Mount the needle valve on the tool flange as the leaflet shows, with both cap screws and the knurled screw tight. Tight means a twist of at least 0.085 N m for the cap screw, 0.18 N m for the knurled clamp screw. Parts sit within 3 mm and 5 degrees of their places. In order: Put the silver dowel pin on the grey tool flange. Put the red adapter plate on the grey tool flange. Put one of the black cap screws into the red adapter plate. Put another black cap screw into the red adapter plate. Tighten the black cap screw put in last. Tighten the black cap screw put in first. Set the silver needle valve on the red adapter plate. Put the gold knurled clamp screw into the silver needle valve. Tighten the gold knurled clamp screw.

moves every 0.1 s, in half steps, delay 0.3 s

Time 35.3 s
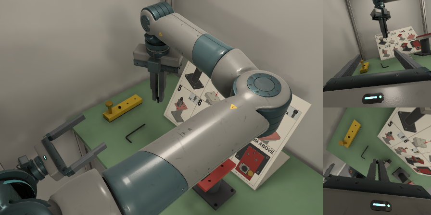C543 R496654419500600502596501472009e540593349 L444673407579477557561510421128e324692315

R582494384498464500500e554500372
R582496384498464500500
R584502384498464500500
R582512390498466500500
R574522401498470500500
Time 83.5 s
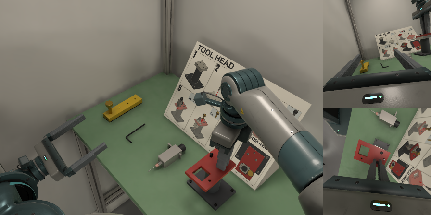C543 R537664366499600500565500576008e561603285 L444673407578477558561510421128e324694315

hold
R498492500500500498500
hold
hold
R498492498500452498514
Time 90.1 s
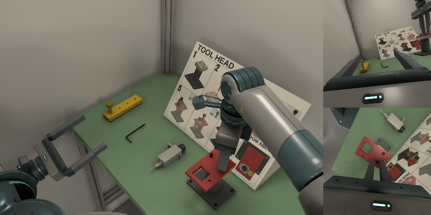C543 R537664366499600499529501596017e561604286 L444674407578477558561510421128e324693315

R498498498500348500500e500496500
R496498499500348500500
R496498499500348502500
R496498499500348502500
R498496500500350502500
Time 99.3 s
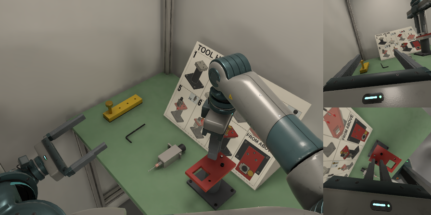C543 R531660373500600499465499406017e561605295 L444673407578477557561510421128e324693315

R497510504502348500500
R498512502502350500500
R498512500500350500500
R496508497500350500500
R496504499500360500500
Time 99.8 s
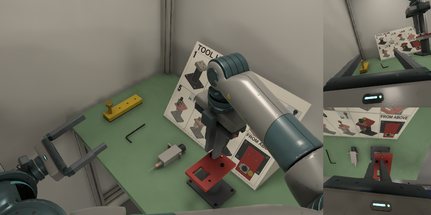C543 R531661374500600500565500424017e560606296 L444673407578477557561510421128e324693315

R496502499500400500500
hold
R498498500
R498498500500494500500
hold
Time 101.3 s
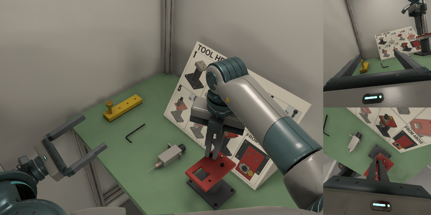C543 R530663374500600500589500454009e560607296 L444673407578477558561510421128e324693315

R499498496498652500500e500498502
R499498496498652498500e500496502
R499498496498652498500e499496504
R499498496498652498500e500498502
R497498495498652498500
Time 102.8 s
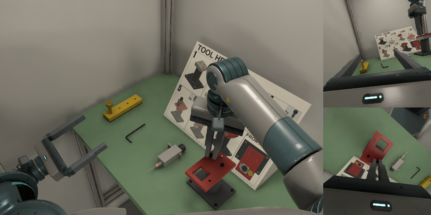C543 R530663374499600500413500549009e560607296 L444673407578477558561510421128e324693315

R494500497498650500500e500496502
R494498499498650500500e499496504
R496498497498652500500e499500504
R496498497498648500500e499500504
R496498497498614500500
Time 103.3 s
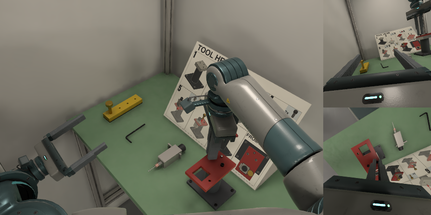C543 R530663374500600500500500600009e560607295 L444673407578477557561510421128e324693315

R496498497498568500500
hold
hold
hold
hold
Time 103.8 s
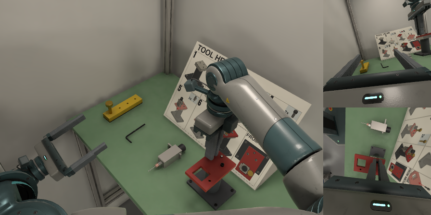C543 R530664374500600500572500569009e560607295 L444673407578477558561510421128e324693315

R496498499500454500514
R496500499500410500508
R498500500500372500500
R500500500500358500500
R500498500500352502500e500496500
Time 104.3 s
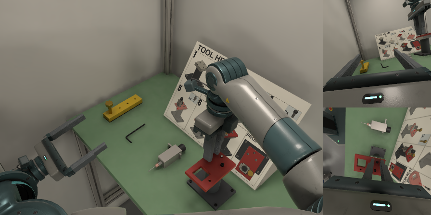C543 R530664374500600500566500575022e560607296 L444673407578477557561510421128e324693315

R498496498500350502500
R498496498500350500500
R496498497502350500500
R496498497502348500500
R498498500500348500500
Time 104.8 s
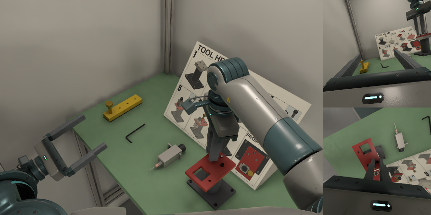C543 R531664374499600499473501596017e560607296 L444673407578477557561510421128e324693315

R498496500500348500500e499496504
R498496500500350500500e499494504
R498496500500350502500e500494502
R498498500500350502500e500498500 Le499508506
R496498499500348502500
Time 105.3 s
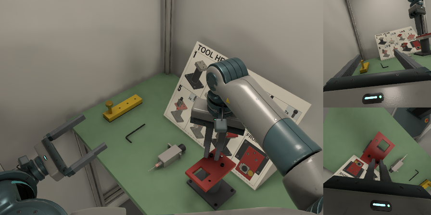C543 R531664373500600499403500523017e560608296 L444673407578477557561510421128e324692315

R496498499502348502500
R496496499502348500500
R496498499500350500500
R496500499500350500500e500498502
R496500499500350500500e500496502
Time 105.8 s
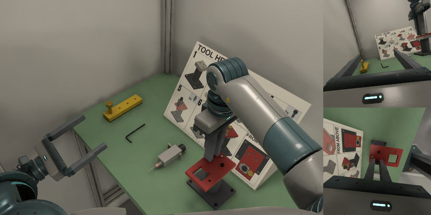C543 R531664373500600499432499427017e560607296 L444673407578477558561510421128e324693315

R498498500500348500500e500496500
R498498498500348500500e500498500
R498496500500348500500e500498502
R498496500500350502500
R498496502500350502500
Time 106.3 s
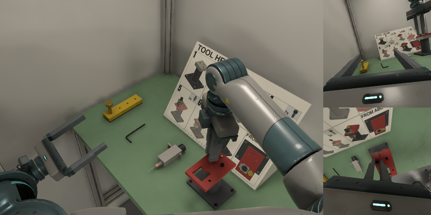C543 R530664373500600499530499405017e560607295 L444673407578477557561510421128e324693315

R498496502500350500500
R496498499500352500500
R496498499500386500500
R496498499500432500500
hold
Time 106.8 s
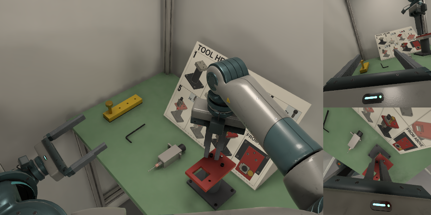C543 R531663374500600500598500479017e560607295 L444673407578477557561510421128e324693315

hold
hold
hold
R496498499500544500483e500494502
R496500499500586500500
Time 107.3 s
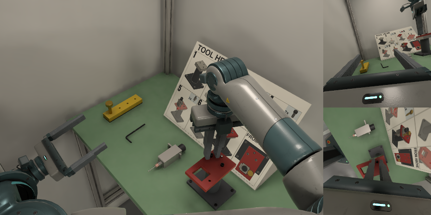C543 R530663374500600500598500520017e560607296 L444673407578477557561510421128e324693315

R496500499500624498500
R496500499500640498500
R496500499500648500500
R498502500500650500500e500500500
R498500498500652500500
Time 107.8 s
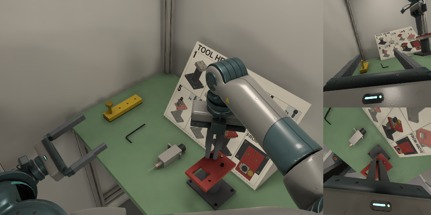C543 R530664374500600500596500474009e560607296 L444673407578477557561510421128e324693315

R498500498498652500500
R498500498498652500500
R498502498498652500500
R498502498498650498500e500500502
R498502498498650498500e500498500 Le499506504
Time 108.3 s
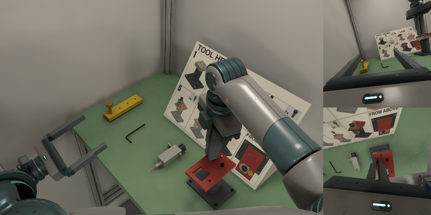C543 R530664374500600500525500403009e560607296 L444673407578477558561510421128e324693315

R500502498498650498500e500498502
R500500498498652498500
R500500498498652498500
R500502498500652498500
R501502496500652498500e501500496
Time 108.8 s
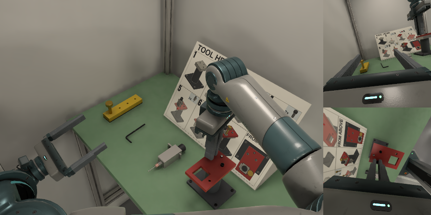C543 R530664374500600499428499431009e560607296 L444673407578477558561510421128e324693315

R499502496500652498500
R499500496498652500500
R499500496498650500500
R499500496498650500500
R499502496498650498500e500500502
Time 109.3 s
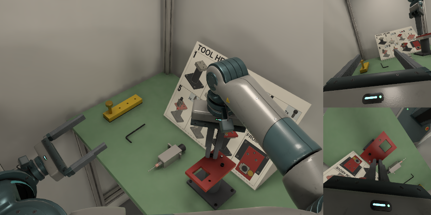C543 R530664374500600500404500530009e560607296 L444673407578477558561510421128e324693315

R499502496498652498500e500498502
R499502496498652500500e500498500
R499502496498652500500
R499502496498650500500
R499502496498648500500
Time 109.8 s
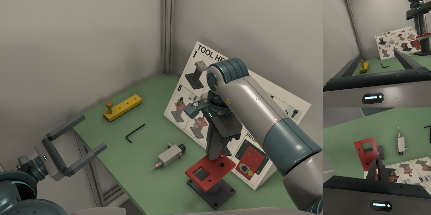C543 R531664374500600500479500598009e560608295 L444673407578477557561510421128e324693315

R500502498498614500500
hold
R500502498498528500500
hold
hold
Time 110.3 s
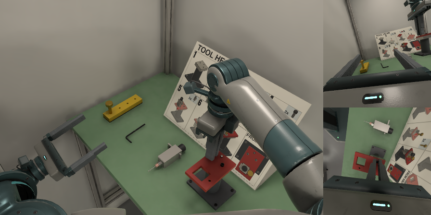C543 R531664374499600500568500573009e560608295 L444673407578477557561510421128e324693315

hold
R500502498500458498514
R498502498500416498508e500494502
R498500498500378498500
R496496499500360500500
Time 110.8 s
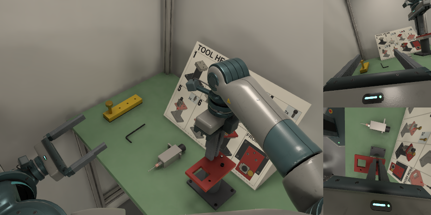C543 R531664374499600500573501568009e560608295 L444673407578477557561510421128e324693315

R496496499500354500500
R496496499500350502500
R496496499502350500500
R496496499502348502500e500496500
R498498502502348500500e500496500
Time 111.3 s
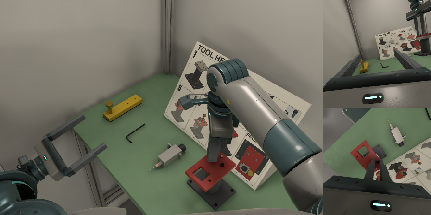C543 R531664373500600499496501600017e560608295 L444673407578477557561510421128e324693315

R498498502500348500500e499494506
R498498502500350500500 Le499506504
R496498499500350500500
R496498497500350502500
R496496497500348502500e500496500
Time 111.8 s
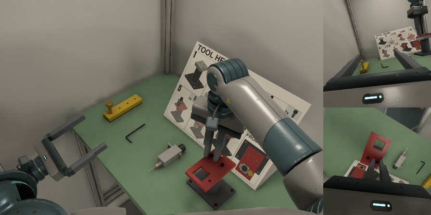C543 R531664374500600499411500545017e560607295 L444673407578477557561510421128e324692315

R498498500500348502500e500494502
R498498500502348500500
R496498499502350500500
R496498499502350500500
R496498499500350500500
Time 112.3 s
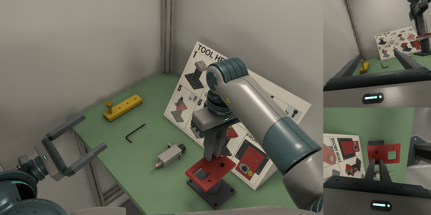C543 R531664373500600499417499444017e560607296 L444673407578477557561510421128e324693315

R498498500500348500500
R496498499500348500500e499496504
R498498500500348500500e500496502
R498500498500350500500e500496500
R498500498500350500500e500498500
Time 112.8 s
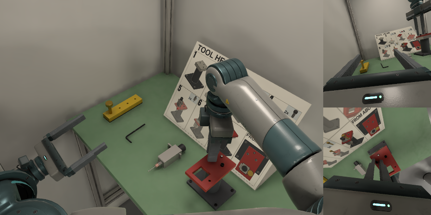C543 R531664373500600500508500400017e560608295 L444673407578477558561510421128e324692315

R498498498500350500500e500498500
R496496499500348500500e500498502
R498496500500352500500
R498498500500386500500
R498498500500432500500
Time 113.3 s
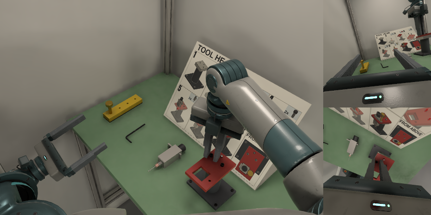C543 R531664373500600500591500458017e560607295 L444673407578477558561510421128e324693315

hold
hold
hold
hold
R496498499500542500483
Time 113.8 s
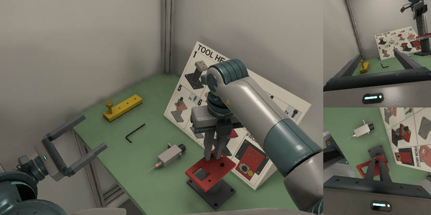C543 R531664373500600500598500518017e560607295 L444673407578477557561510421128e324693315

R494496499500586500500
R494496499500624500500
R494496501498640498500e499496508
R494496501498646498500e499496506 Le502502502
R496496501498650498500e499494508
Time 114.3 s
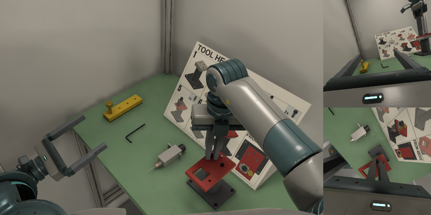C543 R530664373500600500598500482009e560608295 L444673407578477558561510421128e324693315

R495496503500650500500e499500504 Le499510504
R497496504500652500500e499500504
R497496504500652498500e499500504
R497494504500652498500 Le499506504
R497494504500650498500e499500504
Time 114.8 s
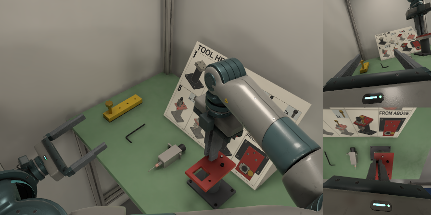C543 R530664374500600499544499410009e560607296 L444673407578477558561510421128e324692315

R498494502500650498500e499500504
R498496502500650498500e500496500
R498496502500652498500
R498496502500652498500
R500496502500652498500
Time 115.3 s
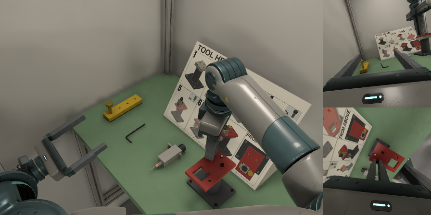C543 R530664374499600499443499418009e560607297 L444673407578477557561510421128e324693315

R500496502500650498500
R500496500500650498500e500498500
R500496500500650498500e500496500
R500496500500652498500e500496500
R498496498500652498500e500500498
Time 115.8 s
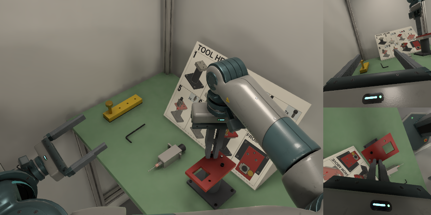C543 R530664374499600499400499509009e560608297 L444673407578477557561510421128e324692315

R498496498500652498500e500500498
R498496498500650498500e500500498
R498496498500650500500e501500496
R498496500500650500500
R498496500500652500500
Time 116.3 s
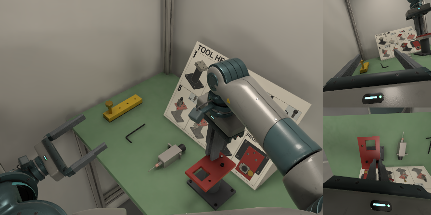C543 R531664374500600500459500591009e560608296 L444673407578477558561510421128e324693315

R496498499498648500500
R496498499500614498500
R498498500500568498500
R498498502
hold
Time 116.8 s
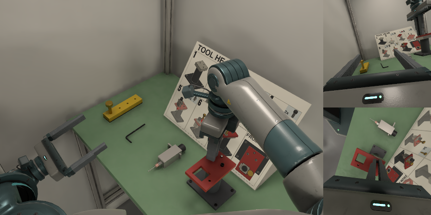C543 R531664373499600500559501581009e560608295 L444673407578477557561510421128e324694315

R498498502500502500500
hold
R498498502500484500515
R498498502500444500508
R495498503500402500500e499494504
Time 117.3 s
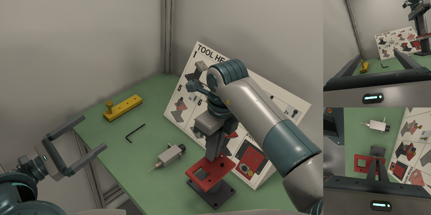C543 R531664373500600500574500567009e560608295 L444673407578477557561510421128e324694315

R494498499500370500500
R494496499502356500500
R496498497502352500500
R496498497500350502500
R498498500500350500500
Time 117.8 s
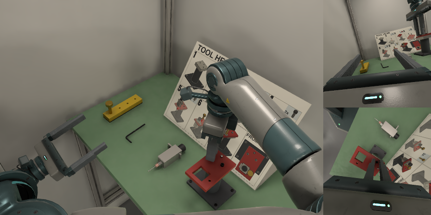C543 R531664374500600499530501595017e560608296 L444673407578477557561510421128e324693315

R498498500500348500500e499496504
R498498500500348500500e500494502
R498496500500348500500e500494500 Le499506506
R496496499500350502500e499498504
R496498499500350502500
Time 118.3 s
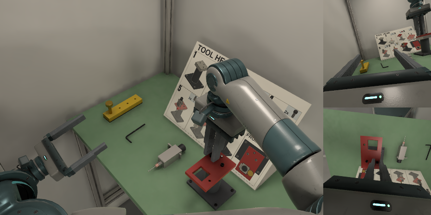C543 R531664374500600499424500565017e560608296 L444673407578477557561510421128e324693315

R498498500500350502500
R498500500502348502500
R498498500502348500500
R498498500502348500500e500496500
R498498500500350500500e499494504
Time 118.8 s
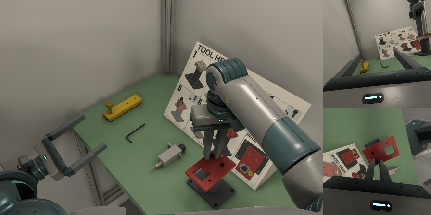C543 R530664374500600499403499476017e560608296 L444673407578477557561510421128e324693315

R498498500500350500500e500494502 Le499506504
R496498499500350500500e500496502
R496498499500348502500
R496496499500348502500
R496496499500348500500
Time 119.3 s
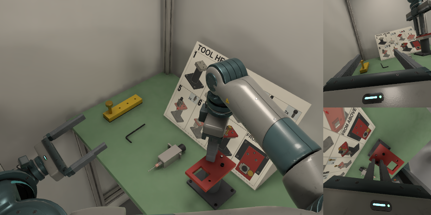C543 R531664374500600499473499404017e560607296 L444673407578477558561510421128e324692315

R496496501500350500500
R496498501500350500500
R498498502500350500500
R498500500500348500500e500496500
R498498500500360500500e500494500
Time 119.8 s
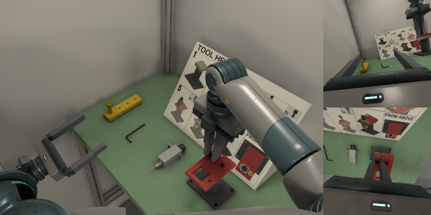C543 R530664374500600499571500429017e560607296 L444673407578477557561510421128e324693315

R498498500500400500500 Le499506504
hold
hold
R496496499500494500500
hold
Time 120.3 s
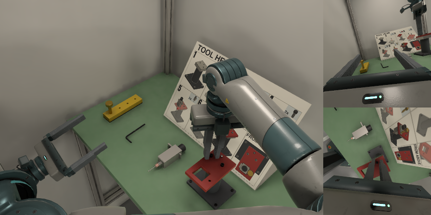C543 R530664374500600500599500514017e560607296 L444673407578477558561510421128e324692315

hold
R498498500500508500483
R498498500500542500500
R498496500500584500500e500496500
R500496498500620500500e500496498
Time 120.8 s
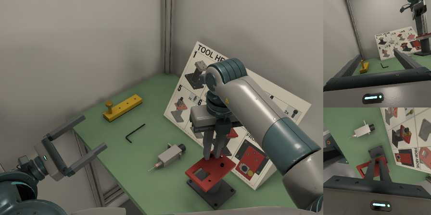C543 R530664374500600499598500519015e560607296 L444673407578477557561510421128e324693315

R500496498500638498500e500496498
R500496498500646498500e500498498
R501496496500650498500e500498498
R499496496498652498500
R499496496498652500500
